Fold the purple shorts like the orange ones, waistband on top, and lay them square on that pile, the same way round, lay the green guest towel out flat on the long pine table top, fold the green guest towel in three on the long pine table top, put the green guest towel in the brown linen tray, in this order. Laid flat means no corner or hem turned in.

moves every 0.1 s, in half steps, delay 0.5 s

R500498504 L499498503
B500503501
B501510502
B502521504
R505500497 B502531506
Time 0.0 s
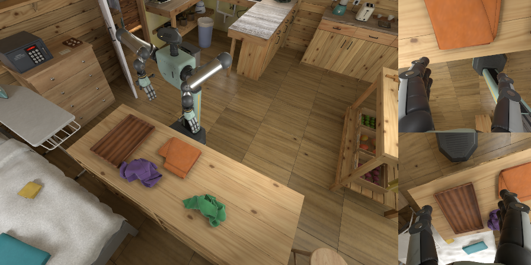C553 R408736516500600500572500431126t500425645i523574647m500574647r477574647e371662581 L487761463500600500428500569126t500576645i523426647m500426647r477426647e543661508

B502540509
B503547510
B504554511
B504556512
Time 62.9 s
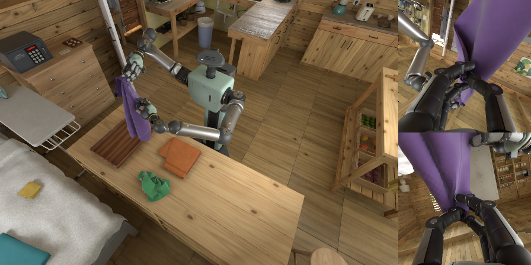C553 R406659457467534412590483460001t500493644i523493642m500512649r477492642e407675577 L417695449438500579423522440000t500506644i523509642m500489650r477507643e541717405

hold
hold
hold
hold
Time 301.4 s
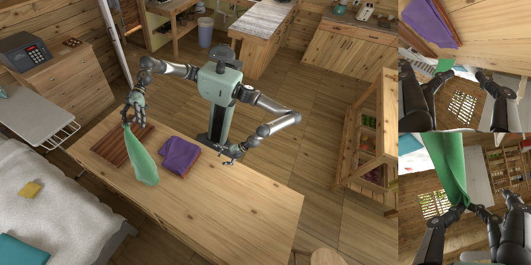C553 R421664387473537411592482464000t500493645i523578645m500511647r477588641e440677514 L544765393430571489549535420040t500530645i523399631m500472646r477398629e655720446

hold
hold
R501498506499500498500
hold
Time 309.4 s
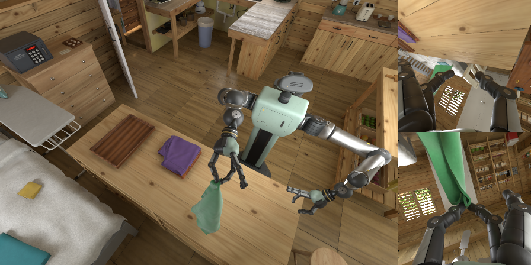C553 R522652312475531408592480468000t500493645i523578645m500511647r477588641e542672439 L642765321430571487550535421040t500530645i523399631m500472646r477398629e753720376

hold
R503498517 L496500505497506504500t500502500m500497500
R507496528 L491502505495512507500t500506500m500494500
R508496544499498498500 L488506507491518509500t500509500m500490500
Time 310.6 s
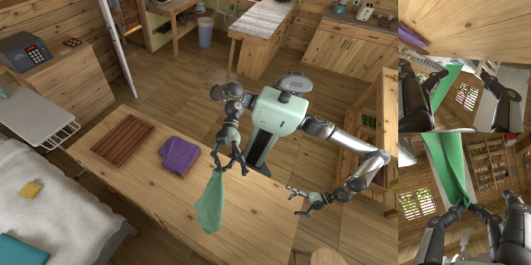C553 R525651324476531408593479469000t500493646i523578645m500511647r477588641e532673447 L638767322421561496530532410064t500542645i523399631m500460647r477398629e753722376

R512492562e480494543 L479508507490524515500
R511494560500498500500e484488550 L479508507487524514500
R513494561502496499500e487488551 L480506509487526514500
R512496559501496497500e489490547 L481508506490524515500
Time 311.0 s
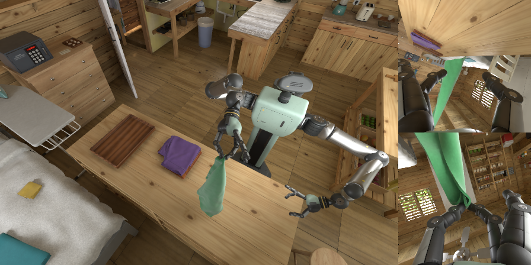C553 R527650336477531408593477470000t500493646i523578645m500511647r477588641e526674455 L634769323415552507509527404069t500544645i523399631m500458646r477398629e751723374

R511494558e490490549 L478508505490524515500
R511494558e493488550 L478508505490526515500
R511492558499498498500e496488550 L479508507490526515500
R511494558e498492549 L481510506487524514500
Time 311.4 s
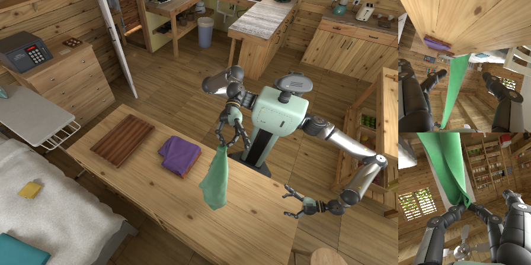C553 R530649348479530407593477471000t500493645i523578645m500511647r477588641e521673464 L629771324412544519488518402069t500544645i523399631m500458646r477398629e747724370

R513494557501498497500e498492547 L481508506489522513500
R510494547 L482504505491520512500
R505494534e500496525 L489504504493514508500
R503498519500498500500 L495502503
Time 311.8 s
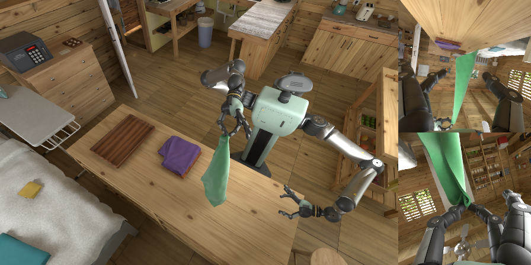C553 R533648360480530407593476472000t500493645i523578645m500511647r477588641e519671476 L625773325413536534467509406069t500545645i523399631m500458646r477398629e740725364

L497498504498502501500
hold
hold
L501498502
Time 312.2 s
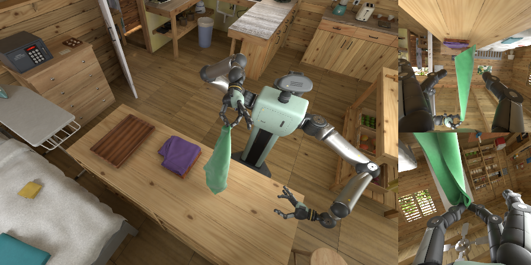C553 R535647370482531407593475474000t500493645i523578645m500511647r477588641e518670486 L621774326416531545452498412069t500545645i523399631m500458646r477398629e732726359

hold
R500496504
L501496502
hold
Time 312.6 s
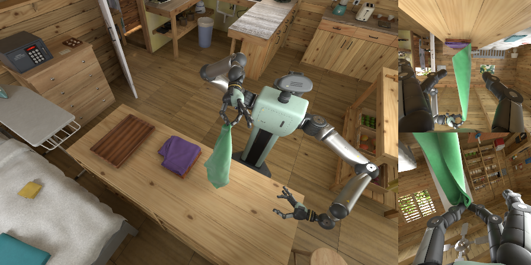C553 R536647372482531406593475474000t500493645i523578645m500511647r477588641e518669488 L620775326417531546451496413069t500545645i523399631m500458646r477398629e730726358

hold
hold
hold
hold
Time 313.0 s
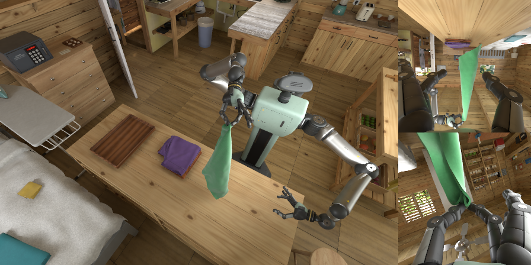C553 R536647372482531407593475474000t500493645i523578645m500511647r477588641e518669488 L620775326417531546451496413069t500545645i523399631m500458646r477398629e730726358

hold
hold
hold
hold
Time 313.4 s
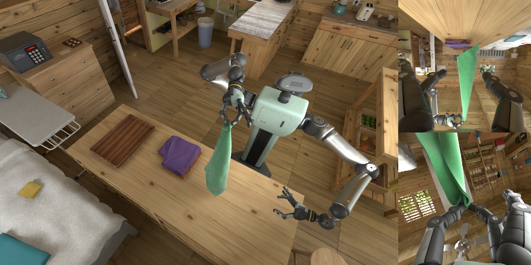C553 R536647372482531407593475474000t500493645i523578645m500511647r477588641e519669488 L621775326417531546451496413069t500545645i523399631m500458646r477398629e730726358

hold
hold
hold
hold
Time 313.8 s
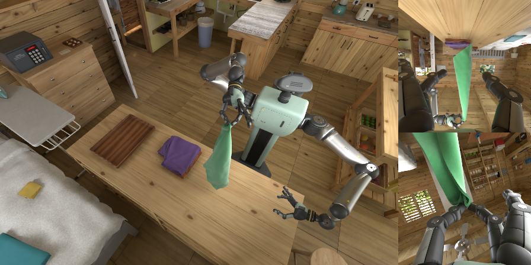C553 R536647372482531406593475474000t500493645i523578645m500511647r477588641e519669488 L621775326417531546451496413069t500545645i523399631m500458646r477398629e730726358

hold
hold
hold
hold
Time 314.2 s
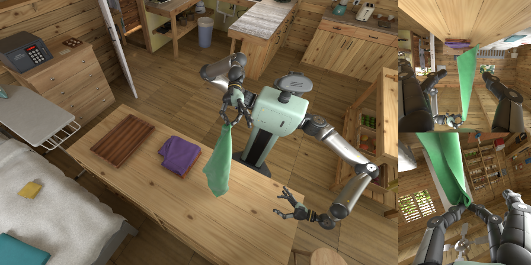C553 R536647372482531406593475474000t500493645i523578645m500511647r477588641e519669488 L621775326417531546451496413069t500545645i523399631m500458646r477398629e730726358

hold
hold
hold
hold
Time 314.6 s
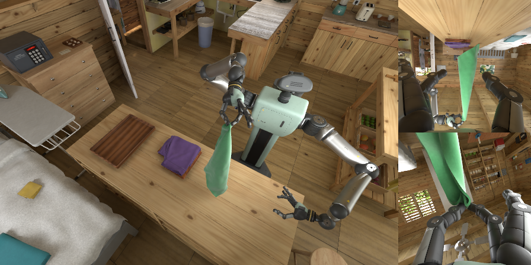C553 R536647372482531406593475474000t500493645i523578645m500511647r477588641e519669488 L621775326417531546451496413069t500545645i523399631m500458646r477398629e730726358

hold
hold
hold
hold
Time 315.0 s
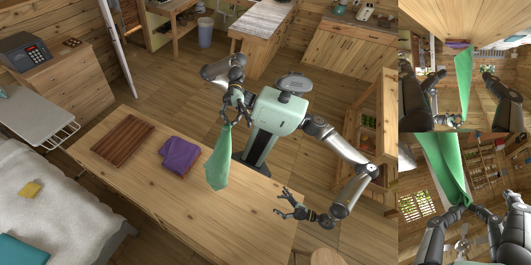C553 R536647372482531406593475474000t500493645i523578645m500511647r477588641e519669488 L621775326417531546451496413069t500545645i523399631m500458646r477398629e730726358

hold
hold
hold
hold
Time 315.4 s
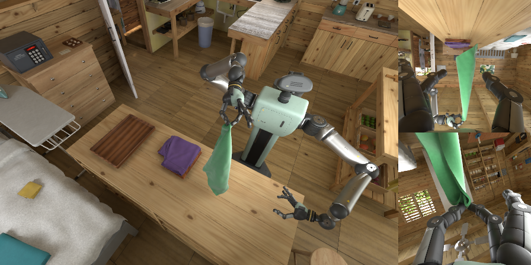C553 R536647372482531406593475474000t500493645i523578645m500511647r477588641e519669488 L621775326417531546451496413069t500545645i523399631m500458646r477398629e730726358

hold
hold
hold
hold
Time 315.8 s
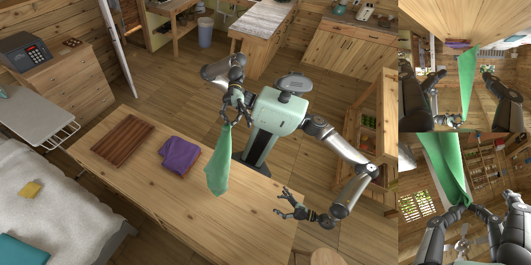C553 R536647372482531406593475474000t500493645i523578645m500511647r477588641e519669488 L621775326417531546451496413069t500545645i523399631m500458646r477398629e730726358

hold
hold
hold
hold
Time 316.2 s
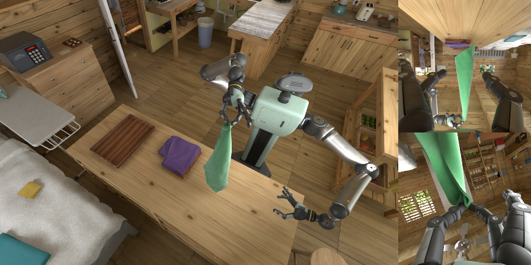C553 R536647372482531406593475474000t500493645i523578645m500511647r477588641e519669488 L621775326417531546451496413069t500545645i523399631m500458646r477398629e730726358

hold
hold
hold
hold
